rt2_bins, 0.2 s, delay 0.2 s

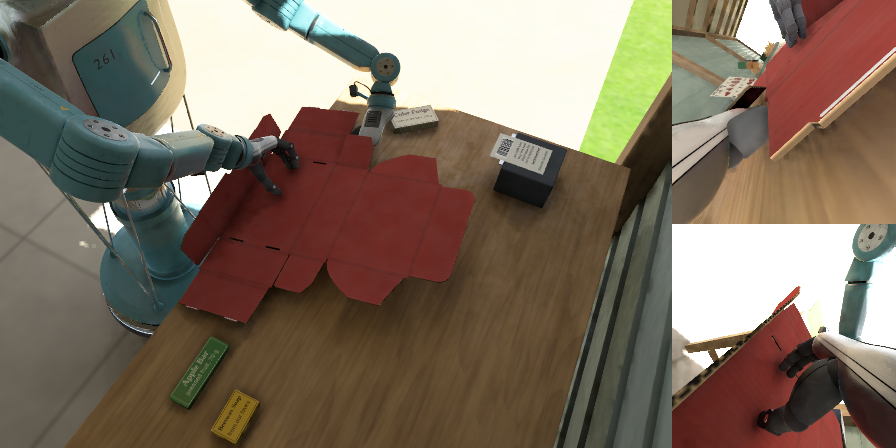R 426 50 813, 49 9 -87, -10 99 5, 60, tips 15 9 124, 21 84 125, 5 85 125. L 571 208 751, 26 -21 -94, -6 97 -23, 44, tips 64 -89 69, 27 -144 97, 4 -153 103. Base. Camera 857 -576 1689, -26 52 -81, 90 43 0

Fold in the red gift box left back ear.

0 128 129 123 128 128 128 96 128 128 128 128 128 128 128 128 128 128 128 128 128 128 128 129 131 130 131 128 128 128 128 128 128 128 128 128
